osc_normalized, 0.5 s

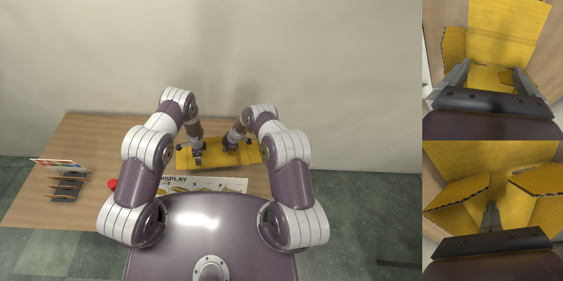R 473 -66 18, -3 26 -97, -99 -12 0, 0. L 425 84 46, 0 0 -100, 99 12 0, 94. Base. Camera 5 2 915, 51 1 -86, 3 -100 0

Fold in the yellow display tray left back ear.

[0.000, 0.000, 0.000, 0.000, 0.000, 0.000, 1.00, -0.054, 0.349, 0.008, 0.000, 0.000, 0.000, -1.00, 0.000, 0.000, 0.000]
